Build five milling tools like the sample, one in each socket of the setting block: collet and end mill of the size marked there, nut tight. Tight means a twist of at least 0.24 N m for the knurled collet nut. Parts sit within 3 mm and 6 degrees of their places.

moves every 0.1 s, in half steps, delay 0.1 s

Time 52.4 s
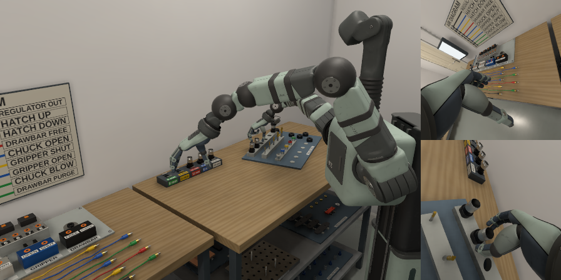C520 R557659685501600500400500508044t513511605i520567605m505568606r492534555e597589628 L486605483501600500600499501081t513510603i518411604m503411605r489410602e572536451

Rt500503500i500498500m500498500
R503498497t500506500i500495500m500494500
hold
Rt500505500i500495500m500494500
Rt500504500i500495500m500494500
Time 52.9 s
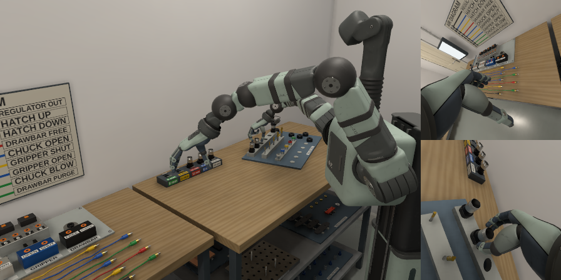C520 R557659685501600500400500508034t513516605i520563605m505562606r492534555e597589628 L486605483501600500600499501081t513510603i518411604m503411605r489410602e572536451

Rt500504500i500495500m500494500
Rt500504500i500495500m500494500
Rt500504500i500495500m500494500
Rt500505500i500495500m500499499
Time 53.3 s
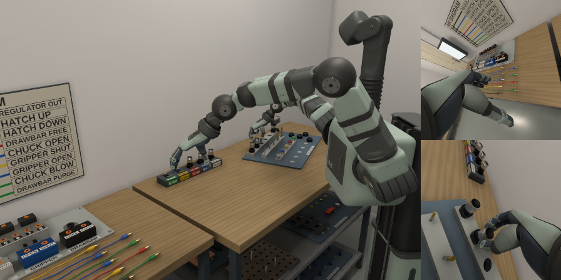C520 R557659685500600500400500508023t513521605i520557605m505556606r492534555e597589628 L486605483501600500600499501081t513510603i518411604m503411605r489410602e572536451

Rt500505500i499495500
Rt500504498i499498499m500496498
Rt501511496i499495498m500491497r500500498
Rt501513496i499493498m500490498
